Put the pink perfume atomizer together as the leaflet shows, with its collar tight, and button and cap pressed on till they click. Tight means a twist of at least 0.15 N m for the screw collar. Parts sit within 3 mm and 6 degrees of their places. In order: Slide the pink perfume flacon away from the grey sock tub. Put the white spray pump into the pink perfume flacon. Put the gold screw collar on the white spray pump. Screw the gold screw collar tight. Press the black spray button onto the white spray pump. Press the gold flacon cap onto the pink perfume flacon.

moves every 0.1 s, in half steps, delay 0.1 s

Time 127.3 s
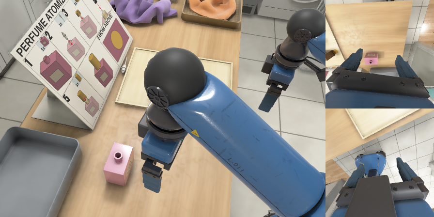C554 R581649371500600500541500591094e650611336 L508623305500600499459500409094e571588263

hold
B502499501
B507496503
B515492506
B521488508
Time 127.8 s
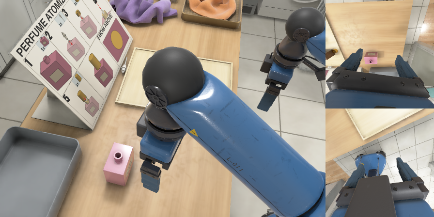C554 R578649373500600500540500592094e647611338 L506622306500600500460500408094e569588265

R494504506 B525486510
B528485511
L499500502 B528485511
B525486511
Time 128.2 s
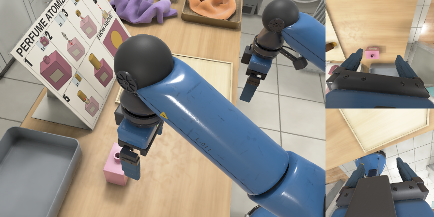C554 R567650381500600500537500593094e639611346 L497623312500600499462499407094e563588271

B521489509
B516492507
B509495504
hold
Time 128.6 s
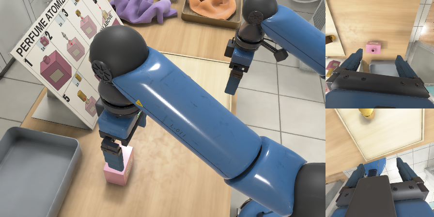C554 R558650386500600500535500594094e629611355 L489623315500600499465500406094e555588277

hold
B501500500
B502499501
B503498501
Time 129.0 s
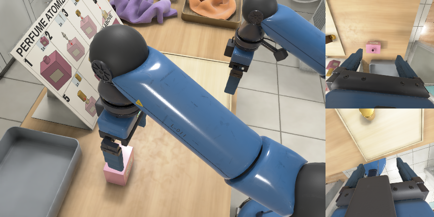C554 R559649385500600500535500594094e629611355 L490622315500600500465500406094e555588277

B504497502
B505497502
B506497502
B506497502
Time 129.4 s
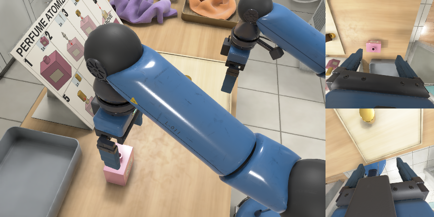C554 R556650387500600500534500594094e628611356 L488623316500600499465500406094e554588278

B506497503
B507496503
B508496503
B508496503
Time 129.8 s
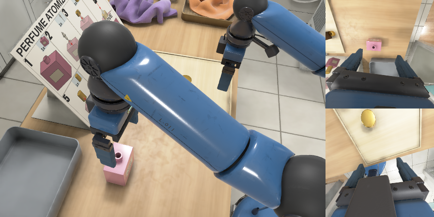C554 R554649389500600500533500594094e625611358 L486622317500600500466500406094e552588280

B508495503
B509495504
B509495504
B509495504
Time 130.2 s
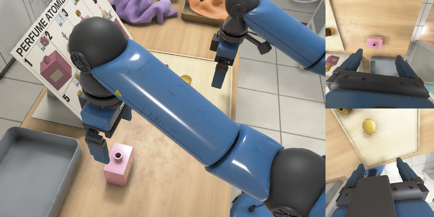C554 R549649391500600500532500595094e621611361 L482623319500600499467500405094e549588282

B509495504
B509495504
B509495503
B509495503
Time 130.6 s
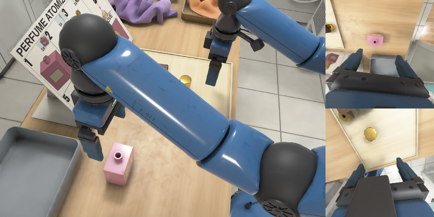C554 R545649393500600500531500595094e618611365 L479623320500600500468500405094e546588284

B509495504
B509495504
B508496503
B508496503
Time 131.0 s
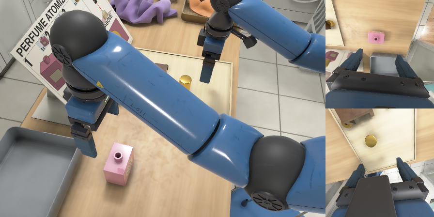C554 R541649396500600500530500595094e614611368 L476623322500600499469500405094e543588287

B508496503
B507496503
B506496503
B506497503
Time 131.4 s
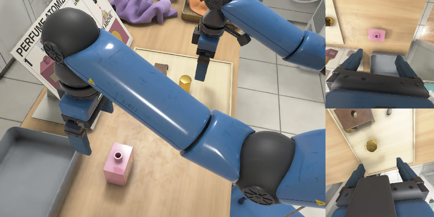C554 R538649397500600500529500596094e610611370 L473623323500600499470500404094e541588289

B505497502
B504497501
B504498501
B503499502
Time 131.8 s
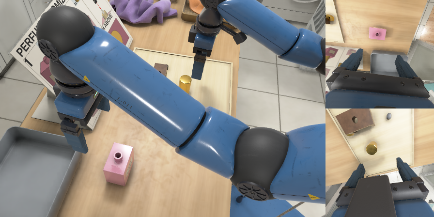C554 R535649399500600500529500596094e608611372 L471623324500600499471500404094e539588290

B502499501
hold
hold
hold
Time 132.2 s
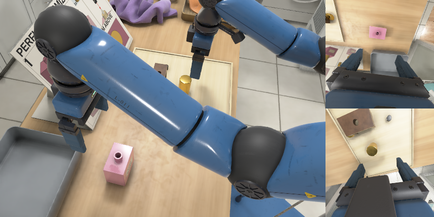C554 R535649399500600500528500596094e607611373 L470623324500600499471500404094e538588291

hold
hold
hold
hold
hold
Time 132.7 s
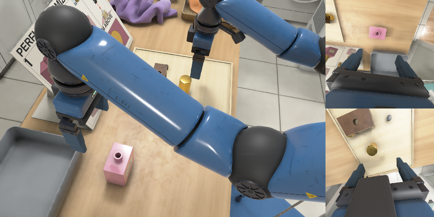C554 R535649399500600500528500596094e607611373 L471623324500600500471500404094e538588291

hold
hold
hold
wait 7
R493498500500504500500 L503504499504496498500
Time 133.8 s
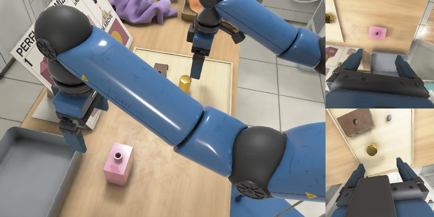C554 R535649399500600500528500596094e607611373 L471623324500600499471500404094e538588291

R485496503500508500497 L504506498505494496500
R482494503500508500500 L504508498506492494500
R482494503500508500500 L504510498506490494500
R482492503500510500496 L504512498506490494500
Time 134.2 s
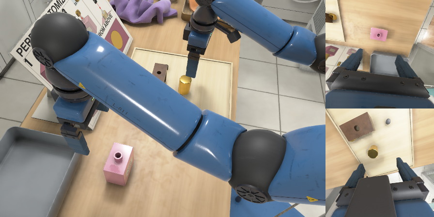C554 R531649400500600500533500594094e605611374 L471624324504600503476504403094e538589289

R481492505500512500500 L504512498508490495500
R478492506500512500500 L505510499509490493500
R476490505500512500496 L506510497508490491500
R475490504500514500500 L505512496508488491500
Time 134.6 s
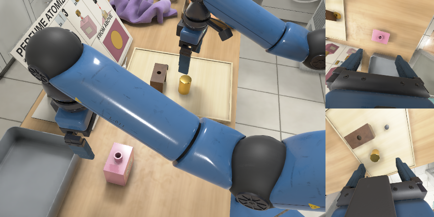C554 R527647401501600500542500591086e600609375 L472627323508599509484510402094e538589287

R472488504500514500497 L505512499511486490500
R471488506500516500500 L508512498512484488500
R469490505500518500497 L509512496512482488500
R468490507502518501500 L509514496512482488500
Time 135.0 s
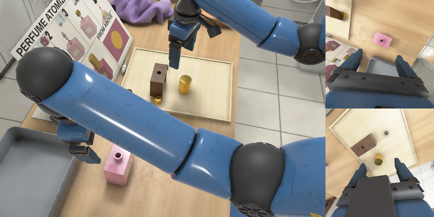C554 R520645402501600500552500585080e594607377 L474630323515597518497519402094e538590285

R467488508501520503497 L509514496511480486500
R464484509499520502500 L508512498512480484500
R464484509500522500497 L508510498515478483500
R464486506500522500500 L509508496516476481500
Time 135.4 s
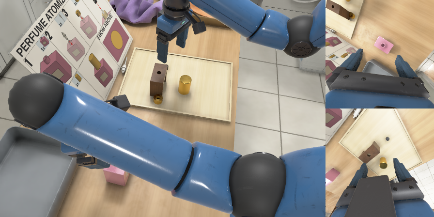C554 R512641404500600500567500574074e585603380 L476633322523592532517528406094e538591280

R464486506500524500496 L510506494514476480500
R464486506500524500500 L510504494514476480500
R464486509500524500496 L510504494515476479500
R466484510500524500500 L511502497516476477500
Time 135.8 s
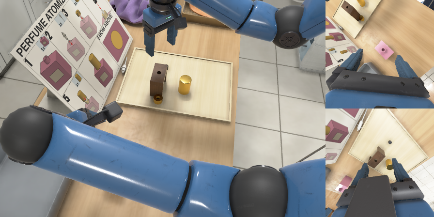C554 R504639406501600500578500563066e579599381 L477634321529585545537533413094e538592277

R466484510500526500497 L509498496516474477500
R464486509501526503500 L506496497515474479500
R464486509501524503496 L508496495516476477500
R464486509500524500500 L506496494514476476500
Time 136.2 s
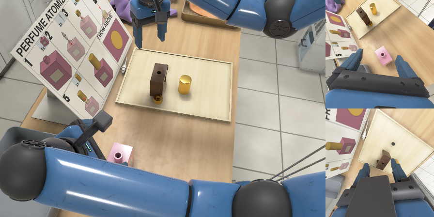C554 R496636408500600500589500546059e572594384 L479634321532573560558534426094e539594273

R467484508500524500497 L504494493514476476500
R470486508500522500500 L502492492514478476500
R473488507500522500497 L501490491513480478500
R475490506500522500500 L500488493513480478500
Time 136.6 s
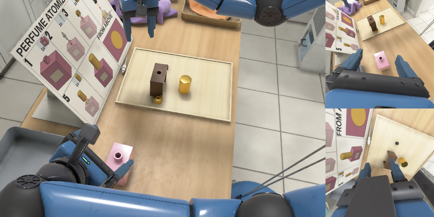C554 R489633410500600500596500529053e565587386 L480632319533560573576528442094e540595269

R478490506502520501500 L500488493515482479500
R478490506501518503500 L499490490514484480500
R479490504499518502495 L496490491511484481500
R482490503500516500500 L498492492510486483500
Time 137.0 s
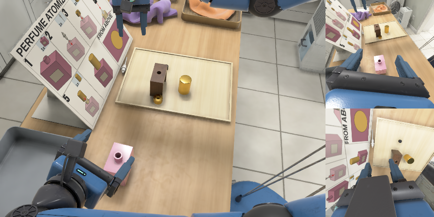C554 R484631411500600500599500514048e560582387 L479630317531546583587520456094e540595265

R482494503500514500500 L499492490510488483500
R484494504500514500500 L499490490509488485500
R485494505500514500497 L499490490508488486500
R488494505500512500500 L498492492510490487500
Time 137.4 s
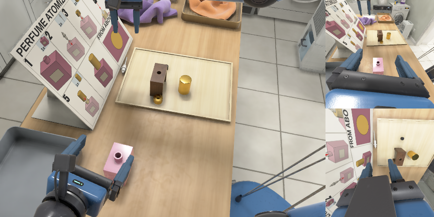C554 R480630412500600500600500503045e556577388 L478628315528537589593512466094e541596263

R489492503500510500500 L498492492509492489500
R491494504500510500500 L500490493507492488500
R491496504502510501497 L500492493507492488500
R492496502502510501500 L497494494506494490500
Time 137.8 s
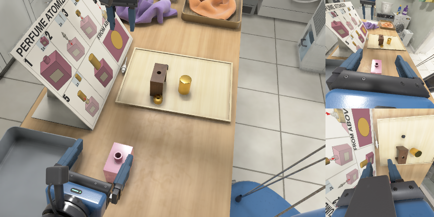C554 R477628413500600500600500493042e553573389 L478626313524527593596503474094e543597261

R493496500500508500500 L497492494505494491500
L499494495503496495500
R497498501
hold
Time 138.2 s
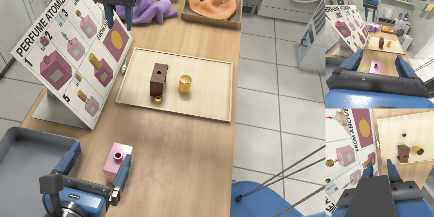C554 R476628413500600500599500490042e552571389 L477625312523524594597500476094e543597260

hold
hold
R502506501e503510499 L500508500e500508500
R502518501e503522499 L500518500e500520500
R500532500e502534501 L500530500e502532501
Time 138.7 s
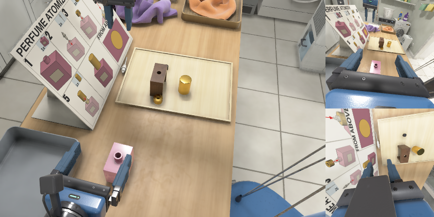C554 R476629413500600500599500490042e552573389 L477627312523524594597500476094e543599260

R500540500e500540500 L500540500e500540500
R500550500e500544500 L500552500e500542500
R500552500e500544500 L500552500e498542499
R500548500e500544500 L500546500e500542500
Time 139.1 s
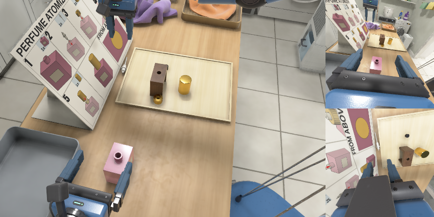C554 R476638413500600500599500490042e552580389 L477635312523524594597500476094e543606260

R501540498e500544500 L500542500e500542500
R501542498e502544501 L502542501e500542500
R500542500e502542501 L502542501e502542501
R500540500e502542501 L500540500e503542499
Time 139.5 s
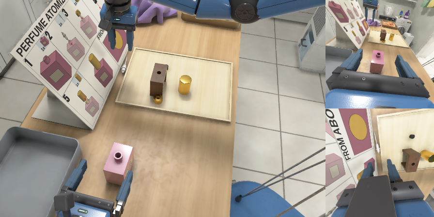C554 R476648413500600500599500490042e552590389 L477646312523524594597500476094e542615260

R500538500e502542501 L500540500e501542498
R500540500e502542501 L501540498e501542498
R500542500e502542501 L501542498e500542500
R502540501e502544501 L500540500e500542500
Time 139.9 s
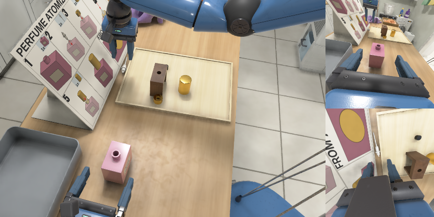C554 R476659413500600500599500490042e552601389 L477656312523524594597500476094e542627260

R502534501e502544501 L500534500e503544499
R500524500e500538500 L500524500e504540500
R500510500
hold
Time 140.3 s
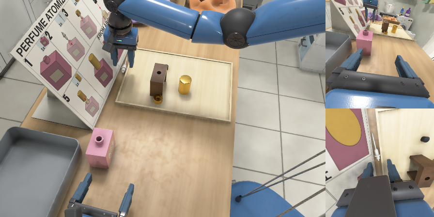C554 R476665413500600500599500490042e552608389 L477663312523524594597500476094e543634260

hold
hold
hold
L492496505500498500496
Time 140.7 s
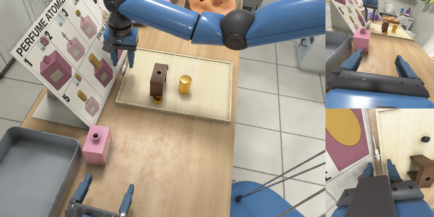C554 R476665413500600500599500490042e552609389 L477663312523524594597500476094e543635260

L487492511500496500491
L482486515500494500500
L479484520502494501484
L477482523502494501500
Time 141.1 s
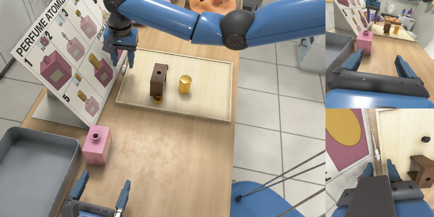C554 R476665413500600500599500490042e552609389 L474661314520524595598500480079e541634261

L477482528500492500490
L474482531500492500500
L477482535500492500490
L478484541500494500500
